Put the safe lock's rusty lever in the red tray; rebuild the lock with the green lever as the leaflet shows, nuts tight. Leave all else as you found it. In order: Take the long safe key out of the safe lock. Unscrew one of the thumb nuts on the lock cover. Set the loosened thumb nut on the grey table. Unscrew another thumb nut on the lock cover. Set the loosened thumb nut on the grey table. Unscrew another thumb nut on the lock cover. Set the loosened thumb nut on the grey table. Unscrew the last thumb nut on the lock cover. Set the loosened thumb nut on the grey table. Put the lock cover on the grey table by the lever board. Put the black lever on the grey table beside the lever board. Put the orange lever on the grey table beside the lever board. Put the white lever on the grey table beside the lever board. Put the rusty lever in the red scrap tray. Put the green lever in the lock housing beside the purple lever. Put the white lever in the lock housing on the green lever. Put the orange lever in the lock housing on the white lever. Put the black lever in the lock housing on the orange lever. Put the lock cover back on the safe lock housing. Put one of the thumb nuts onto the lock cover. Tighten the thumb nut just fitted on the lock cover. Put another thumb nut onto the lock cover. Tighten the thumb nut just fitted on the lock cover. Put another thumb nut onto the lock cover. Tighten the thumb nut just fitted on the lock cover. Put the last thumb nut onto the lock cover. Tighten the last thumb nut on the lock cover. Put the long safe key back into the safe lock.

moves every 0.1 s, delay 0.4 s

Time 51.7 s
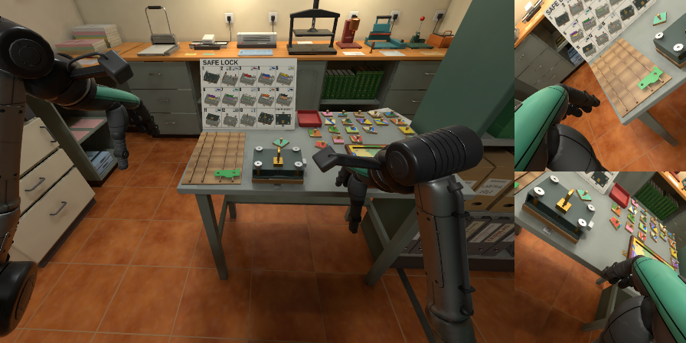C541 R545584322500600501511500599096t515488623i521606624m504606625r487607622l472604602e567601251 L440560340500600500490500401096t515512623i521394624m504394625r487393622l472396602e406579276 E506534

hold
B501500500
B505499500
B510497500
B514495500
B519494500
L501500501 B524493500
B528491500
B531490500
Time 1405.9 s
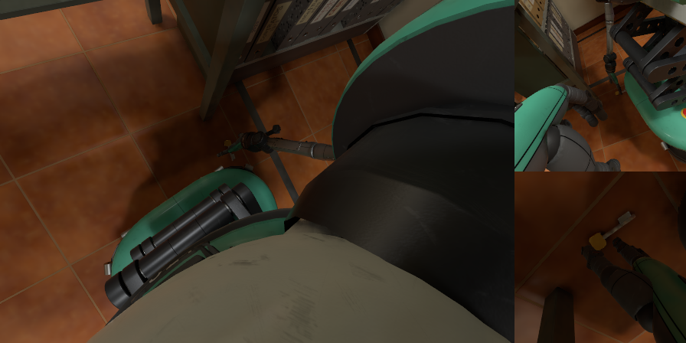C570 R541706304442549565513584448048t569588587i535646593m506657598r477648594l451624582e587583263 L430566218510598485418499442049t515485624i524421625m507421625r490460566l479461559e420499135 E460562

hold
hold
hold
hold
R498500502
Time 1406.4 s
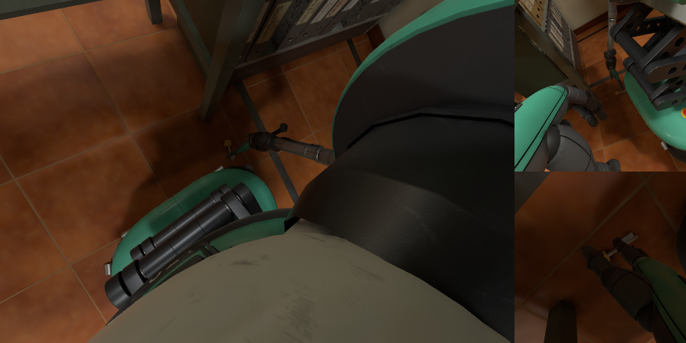C570 R547706304442552563518583448048t569588587i535646593m506657598r477648594l451624582e588583259 L430566218510598485418499442049t515485624i524421625m507421625r490460566l479461559e420499135 E460562

R493499505e495503498
R488499509501500501500e490506494
R484499513501501501500e485508491
R483500515501502500500e481510490
R486502514500502498500e477511488
R492504510498503496500e474511486
R498507504496504494500e472509485
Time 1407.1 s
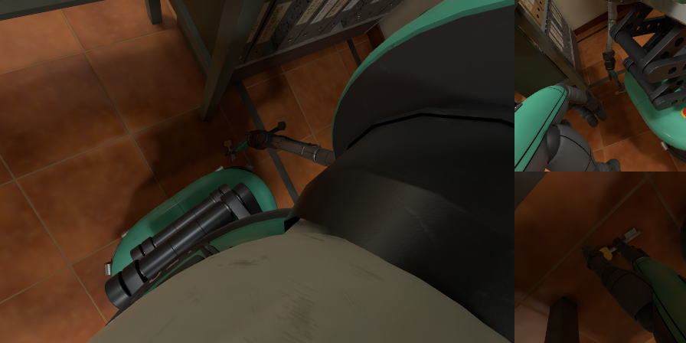C570 R544706307441551563518584449048t569588587i535646593m506657598r477648594l451624582e584585257 L430566218510598485418499442049t515485624i524421625m507421625r490460566l479461559e420499135 E460562

R504509497495506493500e471508486
R508510490493506492500e472506486
R510510484492506491500e475504487
R510510482493505492500e479503490
R508507484494504494500e484502493
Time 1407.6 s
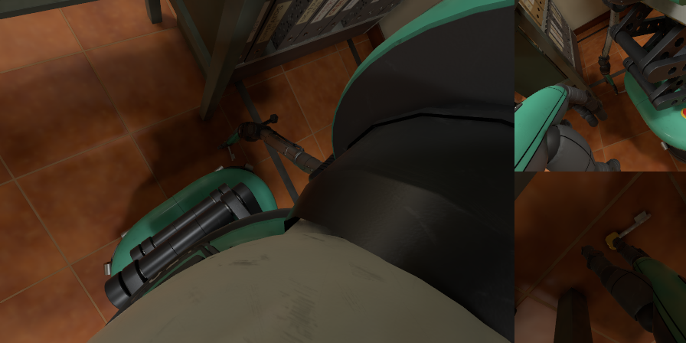C570 R539708312448556564520581445048t569588587i535646593m506657598r477648594l451624582e571590250 L430566218510598485418499442049t515485624i524421625m507421625r490460566l479461559e420498135 E460562

R505504489496503496500e490501495
R502502495e495500498
hold
hold
R501501499500501500500i500499502m500497504r500499502l500499502
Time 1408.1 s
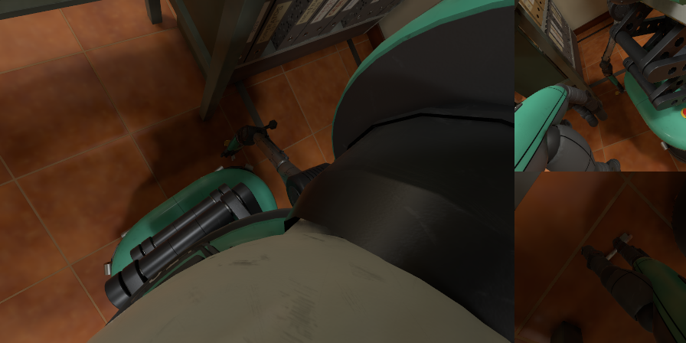C570 R545713304461570560525571434048t569588587i535646593m506657598r477648593l451624582e562591246 L430566218510598485418499442049t515485624i524421625m507421625r490460566l479461559e420499135 E460562

R502503498500503500500i499496505m500493508r501495505l501496505
R502504497500503500500i499496505m500494508
R502504497500503500500i499495506m500493507r501495506l501496505
R501504498500503500500i499491509m500494505r501493508l502493507
R501504497500503500500i498489510m500494505r501489510l502491509
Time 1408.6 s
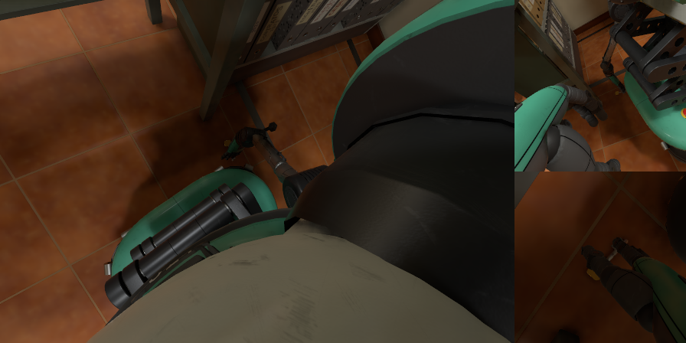C570 R545714303463571561524570433047t569588587i534645594m506655600r477647595l451623583e561591246 L430566218510598485418499442049t515485624i524421625m507421625r490460566l479461559e420499135 E460562

R502503497500503500500i498488510m500493506r501486511l503490508
R503504497500503499500i499495504m500487510r502484511l501495503
R502504497500503499500i499493505m500479513r501490507l503489506
R502503497500503500500i499492505m500489507r502489506
R502503497500503500500i499491505m500488506r501490504l503490506
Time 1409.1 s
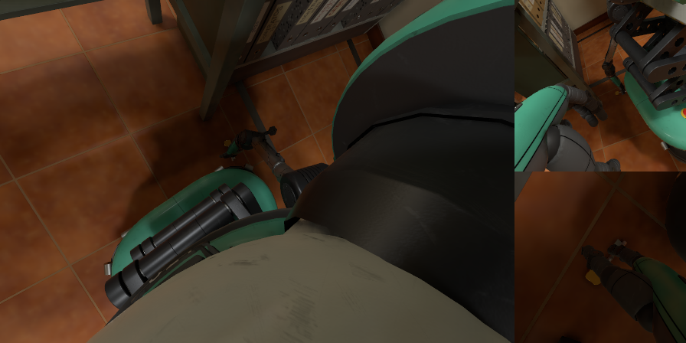C570 R546717301467570563520570432035t569588587i532632607m506645611r479634608l453613594e560592247 L430566218510598485418499442049t515485624i524421625m507421625r490460566l479461559e420499135 E460562

R501504498500503500500i499491504m500488505r501490504l503490504
R501504498i499491504m500488504r501489504l502491503
R501504500500501500500i499490504m500490503r501491503l502492502
R501504500i499489503m500495501
R500504501i500499500r500499500
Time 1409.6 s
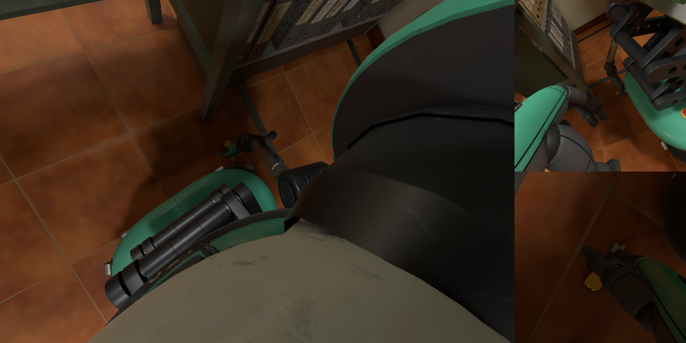C570 R547719300471571564517570431018t569588587i530620616m506623625r481614619l458598603e558592248 L430566218510598485418499442049t515485624i524421625m507421625r490460566l479461559e420499135 E460562

R500503500i499496501r500499500
R500501499
hold
hold
R499502500
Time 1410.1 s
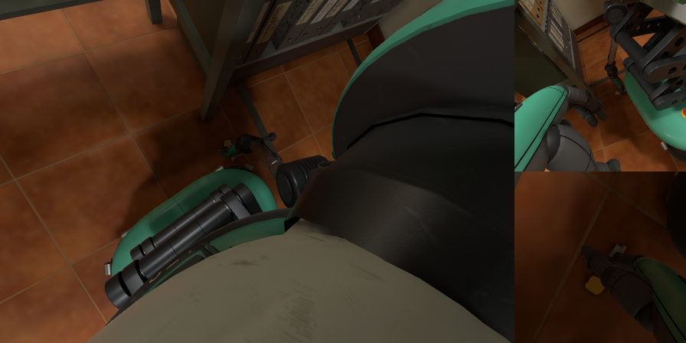C570 R548721300472570565516570431006t569588587i529608620m506611628r482605623l460589605e558593252 L430566218510598485418499442049t515485624i524421625m507421625r490460566l479461559e420499135 E460562

R498503501
R499504502
R500504500
R500503499
R500502500
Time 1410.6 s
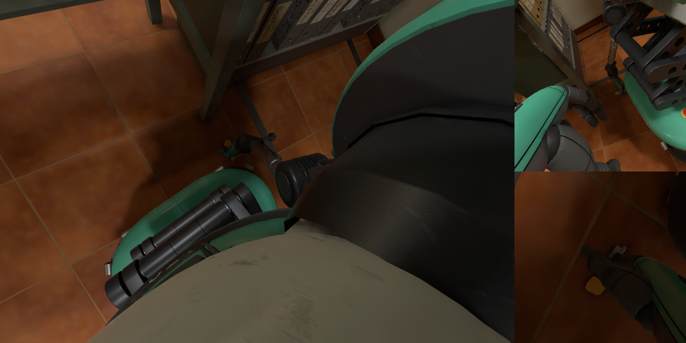C570 R547722300472571565516570431005t569588587i528605621m506611628r482604623l460589605e557593254 L430566218510598485418499442049t515485624i524421625m507421625r490460566l479461559e420499135 E460562

R500502500
R500502501m499504500
R500503500m500506499
Rm500508499
R498501502m501511498
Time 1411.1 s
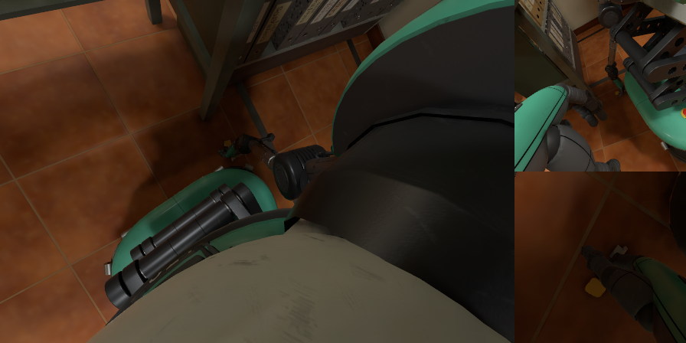C570 R547723299472571564516570430003t569588587i528605621m506607629r482604623l460589605e556593257 L430566218510598485418500442049t515485624i524421625m507421625r490460566l479461559e420499135 E460562

Rm501513498
Rm501515497
Rm501517496
R498501502m501508499
Rt504490506i499500501
